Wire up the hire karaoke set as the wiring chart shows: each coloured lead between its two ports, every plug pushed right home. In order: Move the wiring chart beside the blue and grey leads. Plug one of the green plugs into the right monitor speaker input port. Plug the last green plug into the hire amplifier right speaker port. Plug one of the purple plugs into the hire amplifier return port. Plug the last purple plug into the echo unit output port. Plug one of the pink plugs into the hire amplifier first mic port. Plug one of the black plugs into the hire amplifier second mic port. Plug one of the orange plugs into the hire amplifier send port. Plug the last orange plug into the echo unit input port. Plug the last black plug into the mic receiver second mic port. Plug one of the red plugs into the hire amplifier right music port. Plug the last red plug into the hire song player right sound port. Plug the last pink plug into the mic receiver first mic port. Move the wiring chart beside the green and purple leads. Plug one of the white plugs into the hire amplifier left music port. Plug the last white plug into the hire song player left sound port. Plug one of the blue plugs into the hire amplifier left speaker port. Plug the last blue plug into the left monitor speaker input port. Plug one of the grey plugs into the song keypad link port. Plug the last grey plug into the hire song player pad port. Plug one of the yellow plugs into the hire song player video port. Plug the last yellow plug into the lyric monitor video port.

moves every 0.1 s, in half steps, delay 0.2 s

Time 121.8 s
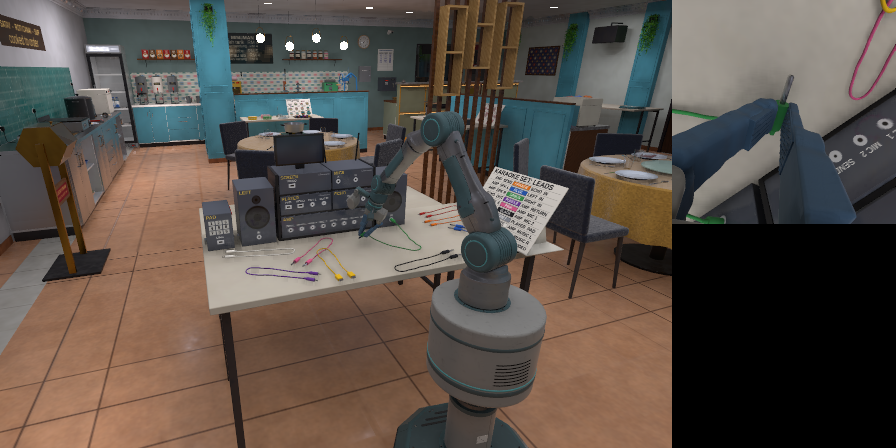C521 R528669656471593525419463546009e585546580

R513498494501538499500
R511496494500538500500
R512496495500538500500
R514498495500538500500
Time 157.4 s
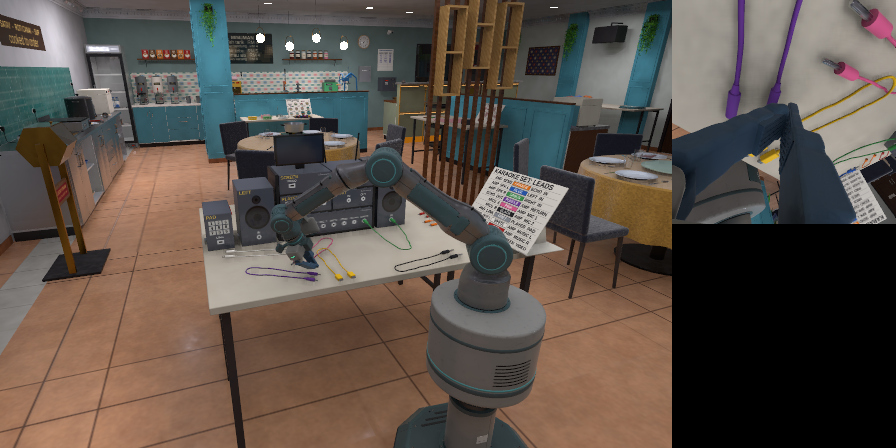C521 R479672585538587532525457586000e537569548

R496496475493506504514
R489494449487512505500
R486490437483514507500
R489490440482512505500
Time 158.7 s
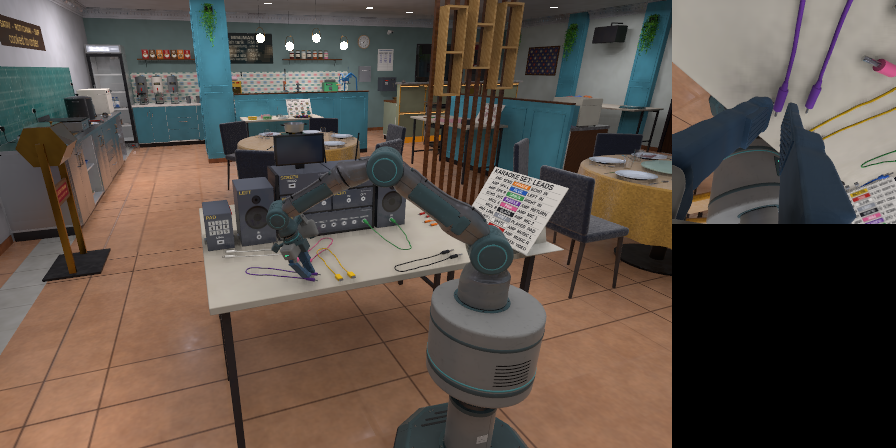C521 R476671572536592517536469588014e537569547

R502518503
R500504500501500502507
hold
R502500499
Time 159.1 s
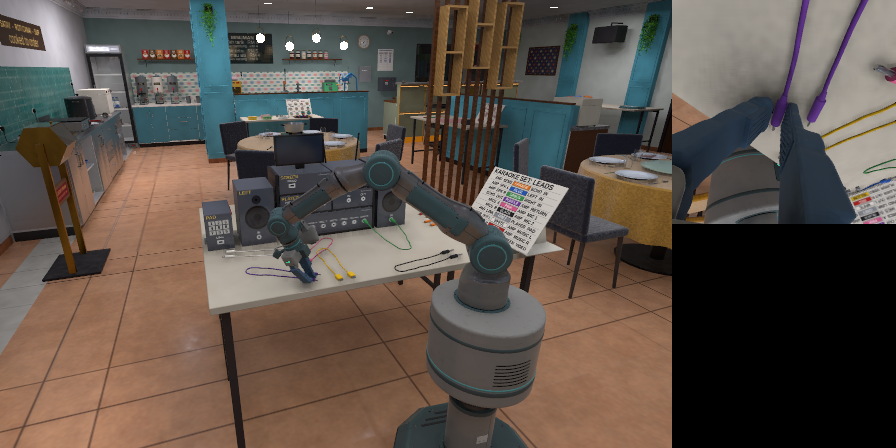C521 R477677574538591517536469588014e535571548

R502502499
R502502499500500500497
hold
hold
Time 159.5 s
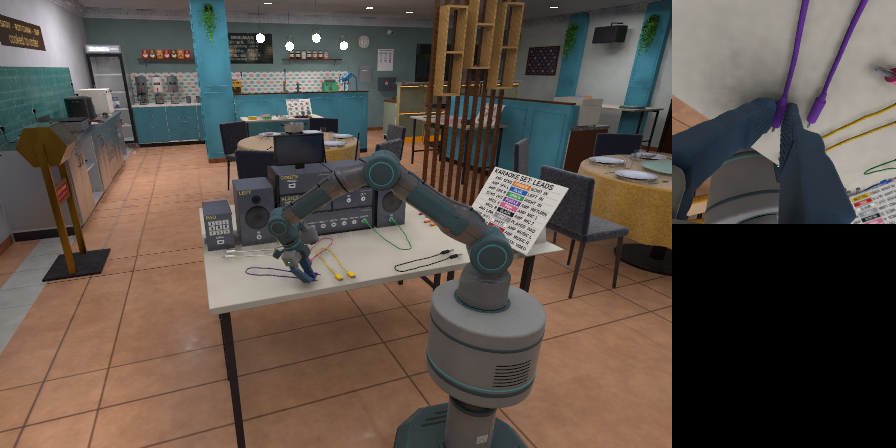C521 R477677574537591517536469588011e535571548

hold
hold
hold
R499502494498508501500
R494502490498516501500
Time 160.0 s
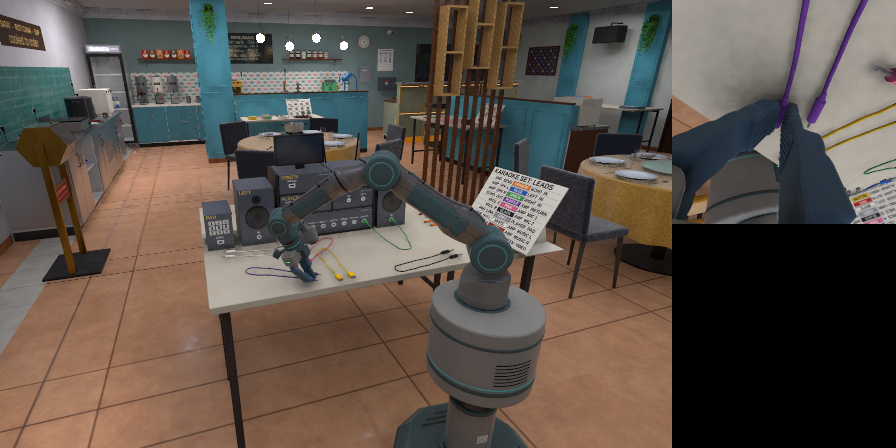C521 R477677574537591517536469588007e535571548

R488502481500526500500
R483502475500532500500
R481500474498534501500
R481500474498536501500
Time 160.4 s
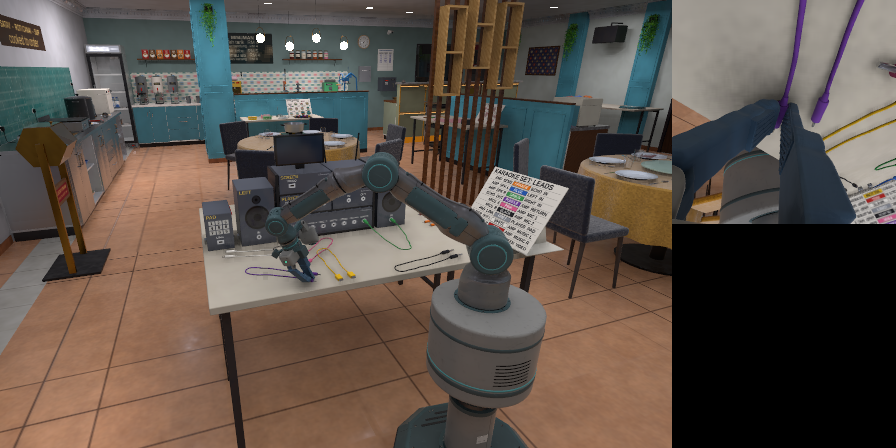C521 R475677573539591513545469584007e533574548

R482502478499536501500
R485504481499536499500
R487502484498536499500
R487502484499536502500
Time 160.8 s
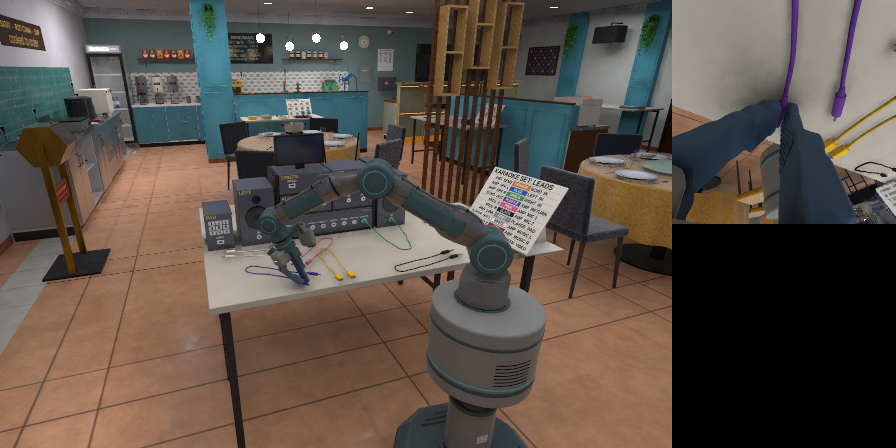C521 R471677568540592503565469569006e530579549

R489502484499534502500
R489502486499534502500
R489500486500536500500
R490500486498536499500
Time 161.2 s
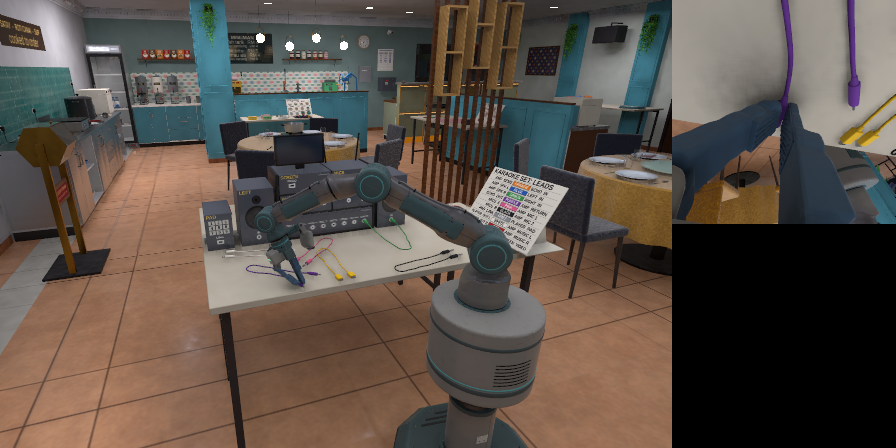C521 R468677565540591493580469551005e528582551

R489500486498536499500
R490502488500536502500
R490502488500536502500
R489500487500536502500
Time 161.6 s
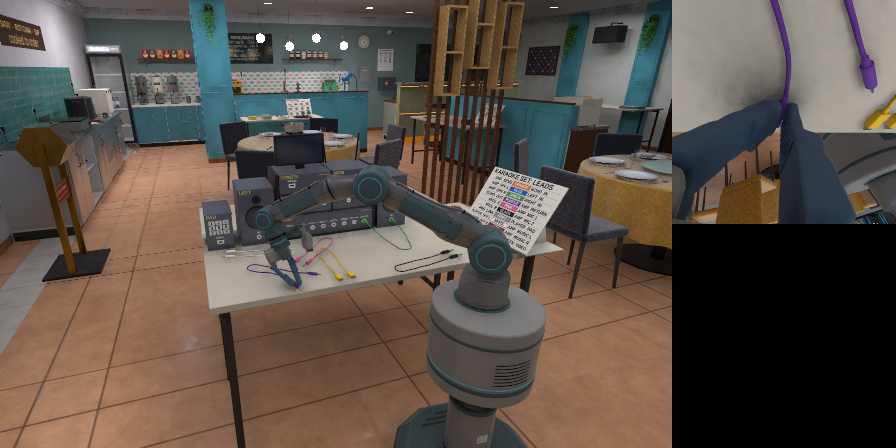C521 R465677563537591482591469528005e528584553

R488500488498536500500
R488500488498534500500
R489502489500534500500
R490500488500536500500
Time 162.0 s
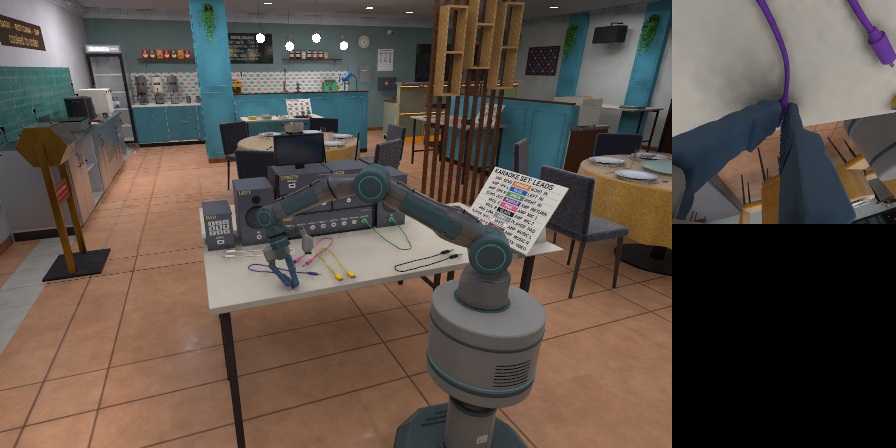C521 R463677560531591474595469504006e529583555

R489500486500536502500
R489500485501536502500
R488500485498536501500
R489500485498536501500
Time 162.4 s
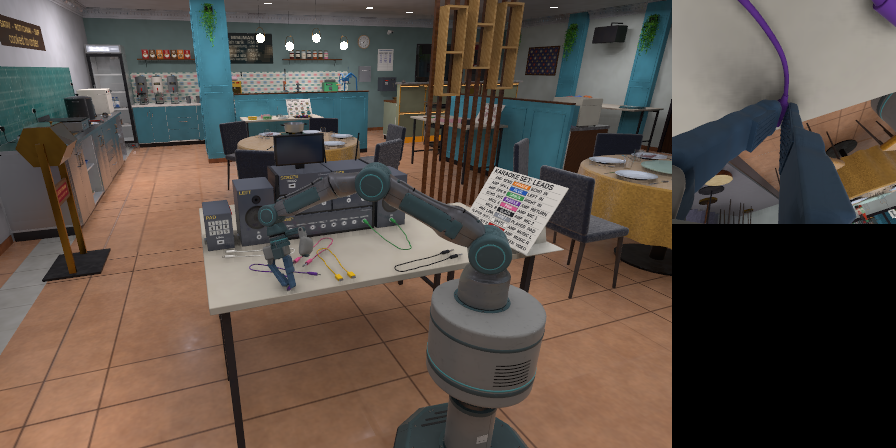C521 R460677559523591467593469480006e530582556

R491500487500536500500
R490500487500536500500
R489500488500534500500
R490500488500534503500
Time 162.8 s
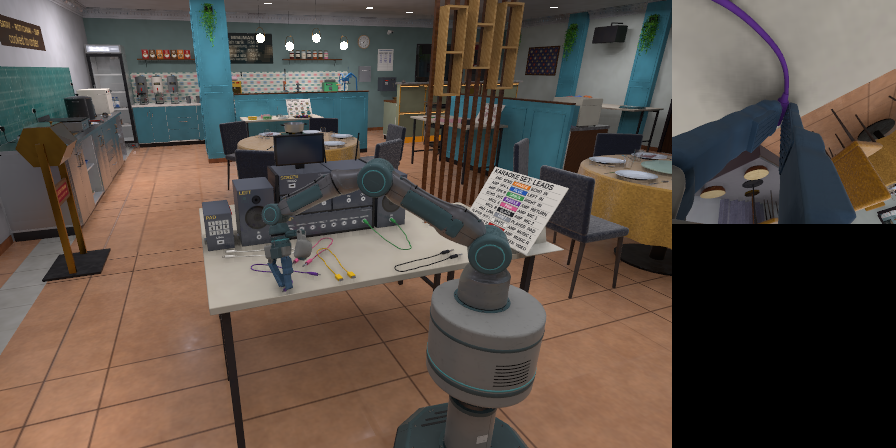C521 R457677556514591462585469457005e532579557

R488500487500536503500
R490502487500536500500
R489502488500536500500
R489500487500534500500
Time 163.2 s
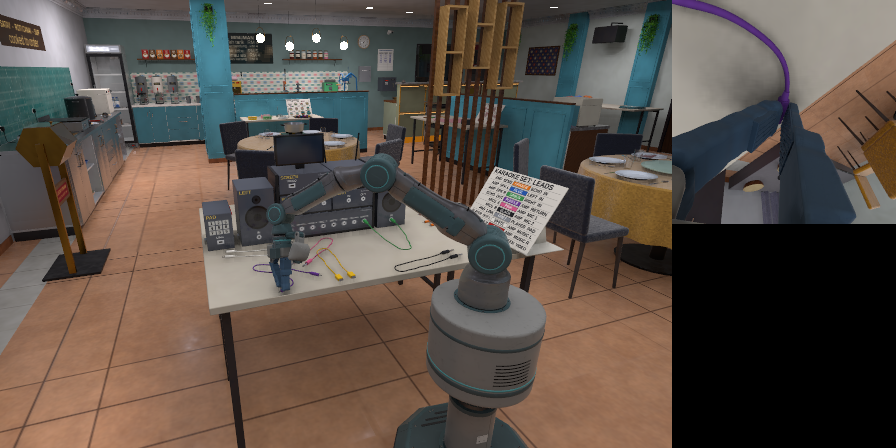C521 R455677554503592460571470437005e534575556

R487500487499534502500
R486502488499534502500
R484502486500530500500
R479500483500524500500
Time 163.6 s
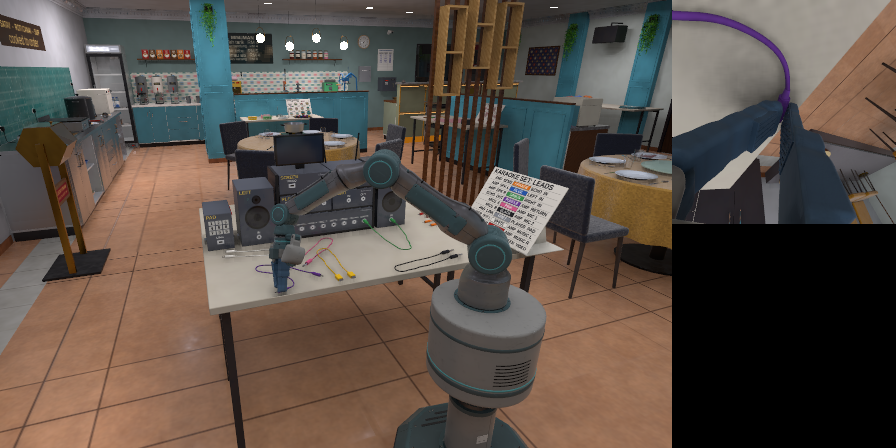C521 R452677552494592460553469421004e536572555

R474500483499518502500
R475502486499514502500
R482502489500508500500
R490500491500506500500
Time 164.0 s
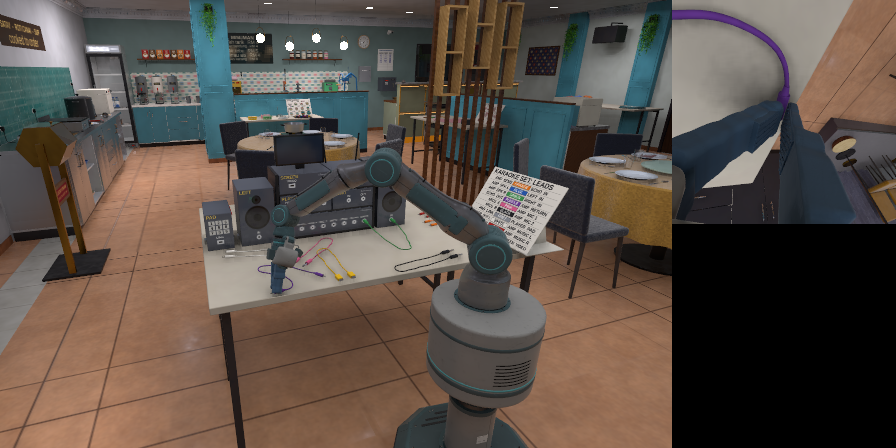C521 R447677549486591462537469412004e536571553

R495500495
hold
hold
hold
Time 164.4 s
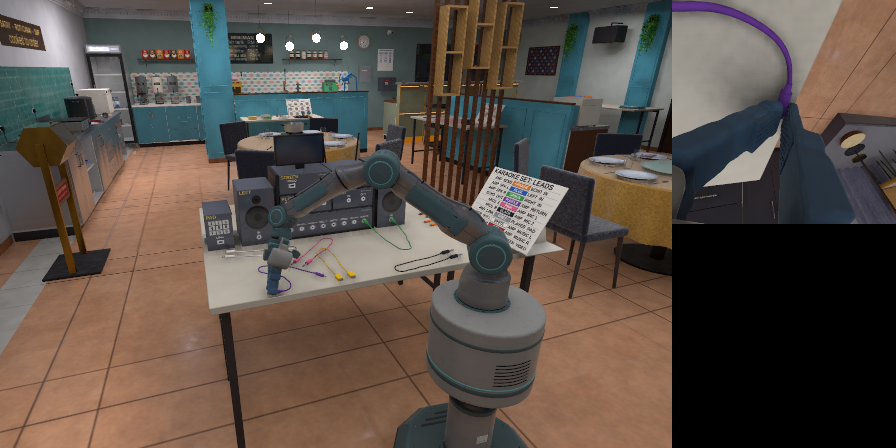C521 R444677548485592463532469411004e535572552

R503500496500498502504
R501500496
R501498496
R504498493500500500500
R506498489
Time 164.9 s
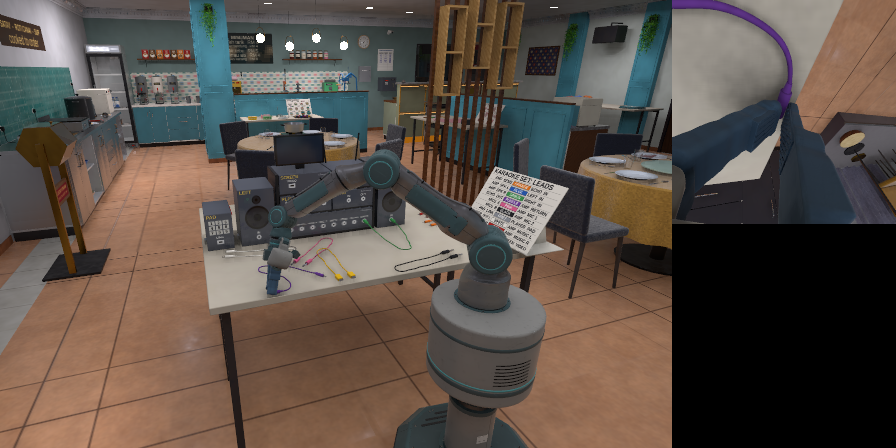C521 R444677548484591462533469411010e535572552

R507498485
R507498485
R507498485
R507498487
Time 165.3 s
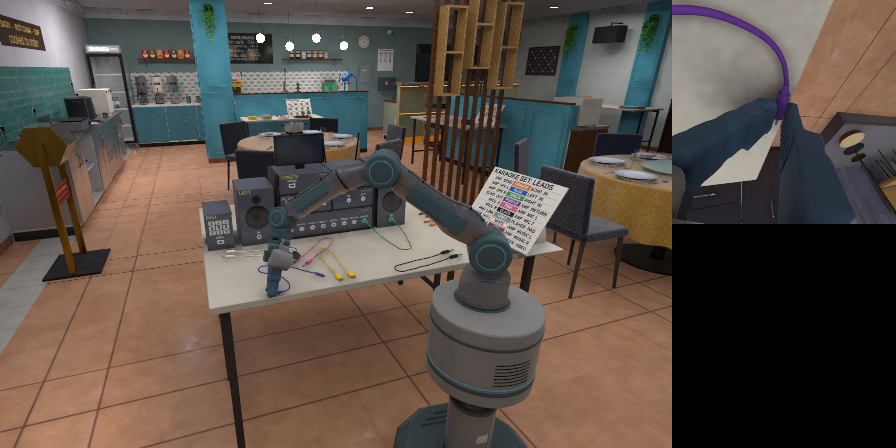C521 R445677546484591462533469411010e536571552

R504498491
hold
R502496498
hold
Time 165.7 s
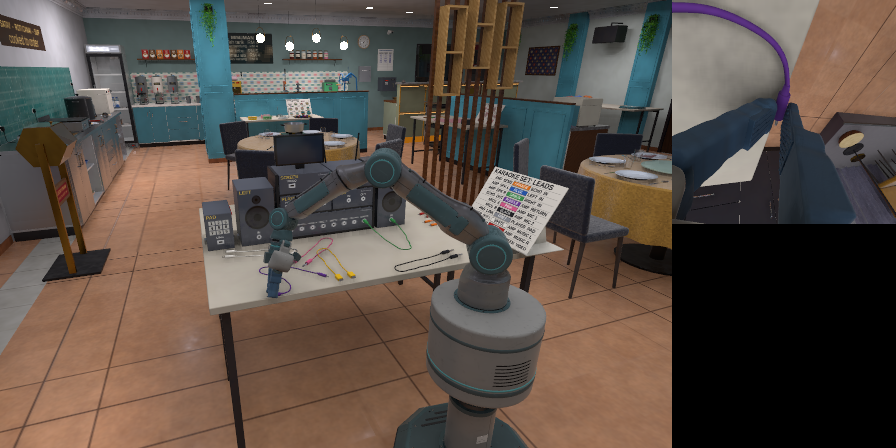C521 R446678544484591462533469411010e536570550

hold
hold
hold
hold
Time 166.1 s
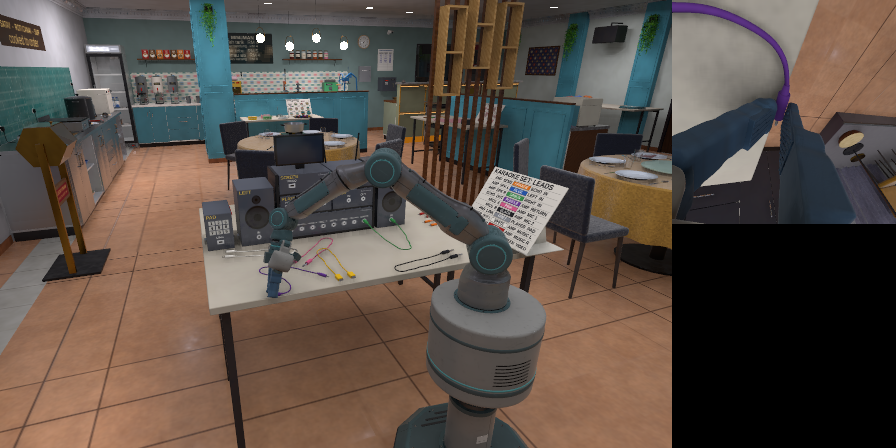C521 R446677544484591462533469411010e536570550

hold
R502496500504504501503
R504496501507506504500
R504496501511504504500
R506496501513502505500
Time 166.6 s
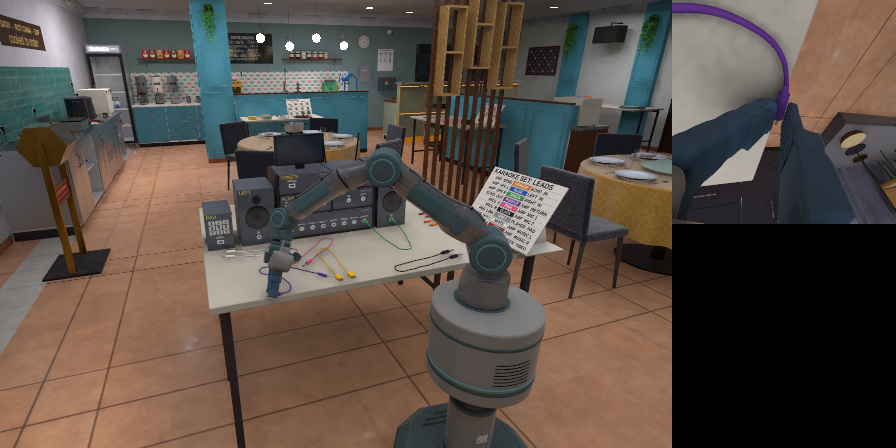C521 R446677544483592464531471410012e536570550

R506498499513500505500
R508500500513500505500
R508500502516500504500
R508500502518502504500
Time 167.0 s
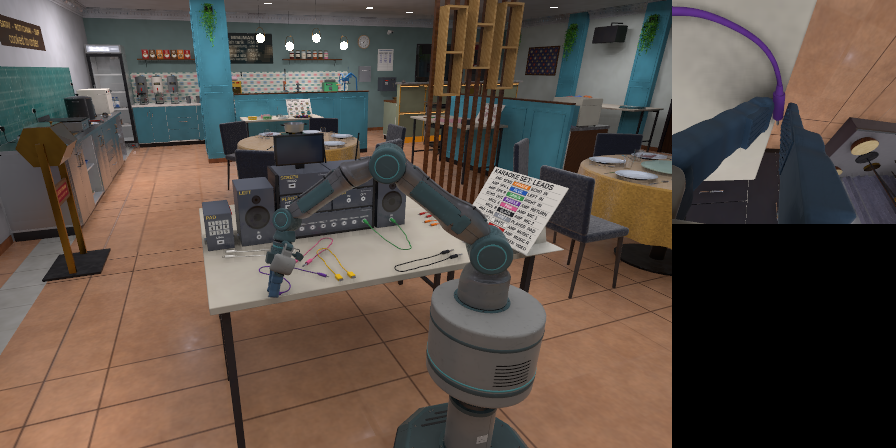C521 R446677544480594473531480407013e539566548

R506502500517500506500
R508502500517500507500
R508502502517500505500
R506502502517500505500
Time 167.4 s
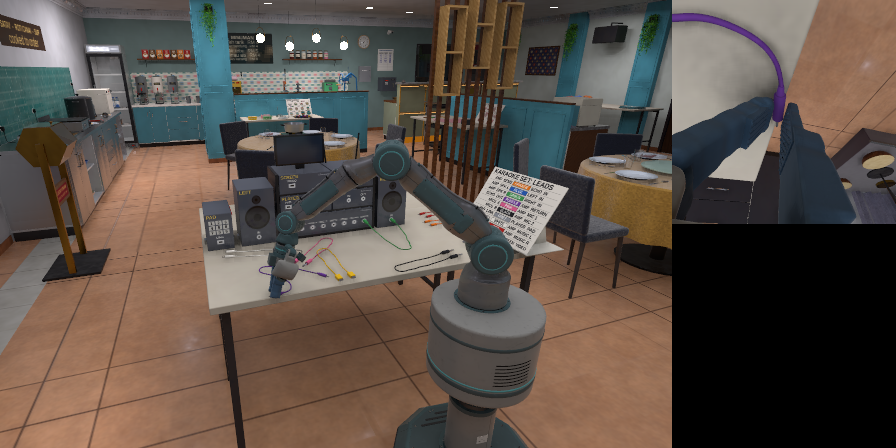C521 R447678545476596484532492405013e541563544

R506504502517500505500
R506502502515500505500
R508502503515500505500
R507500505515500506500
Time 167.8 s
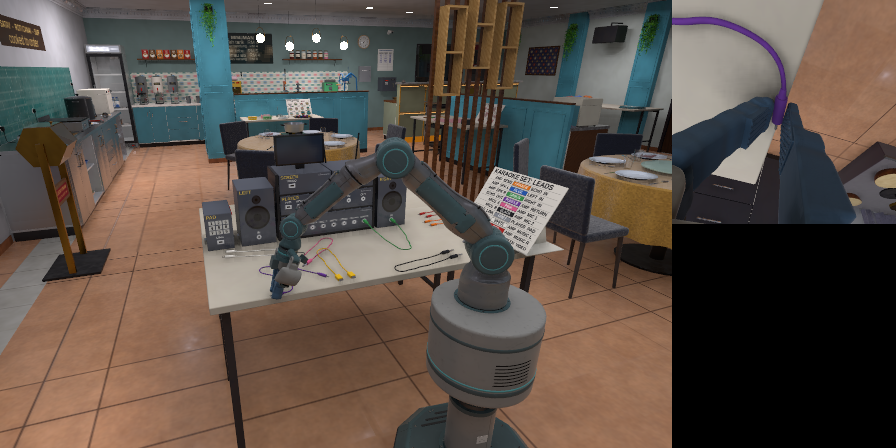C521 R448679546472596496532505405013e543561541

R507500503513500505500
R506500500514500503500
R504500500512502503500
R502498501509500504500
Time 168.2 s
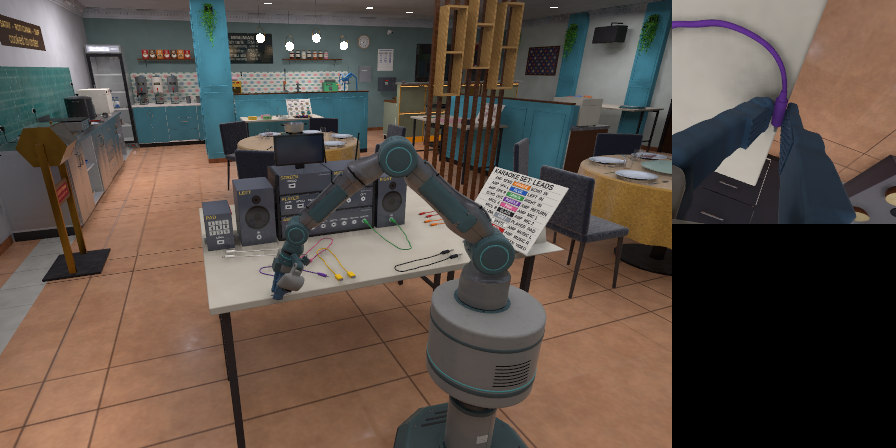C521 R449680546469595505531516406013e544559538

R502498501
hold
hold
R504496502495502497504
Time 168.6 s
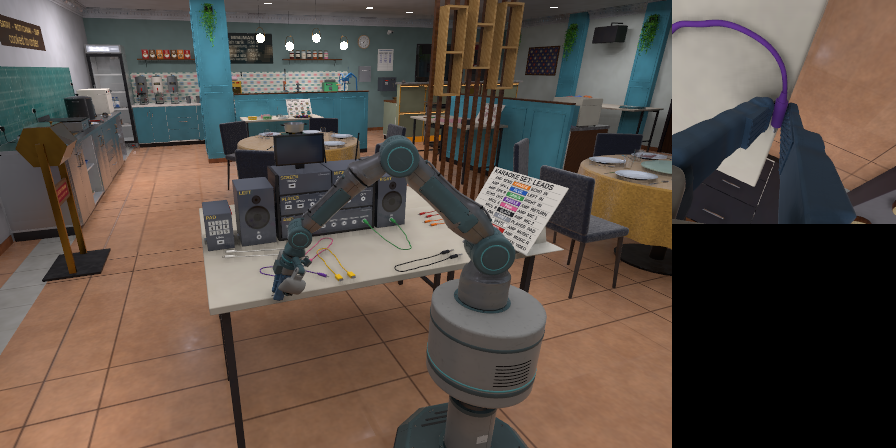C521 R450680546467594510531521407013e544558536

R502494501489502495500
R501492503487500494500
R501492503486500496500
R501492503490500498500
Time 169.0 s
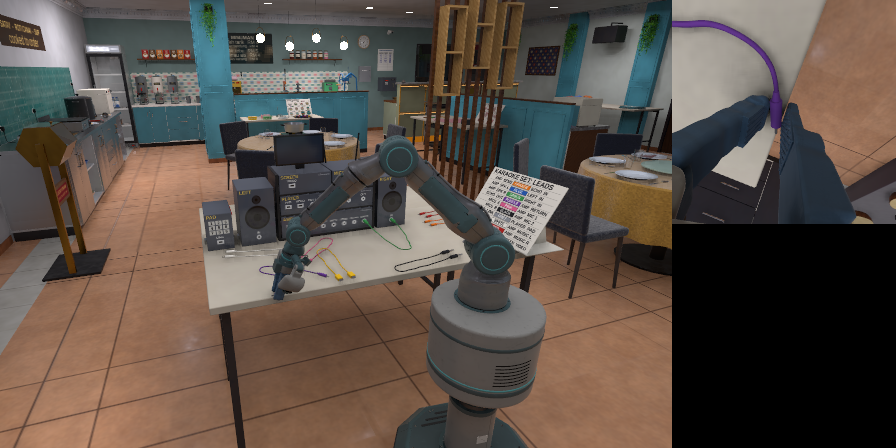C521 R450680547469595506531515406017e544559537

hold
R499496502500500500500
hold
R501496503506500502500
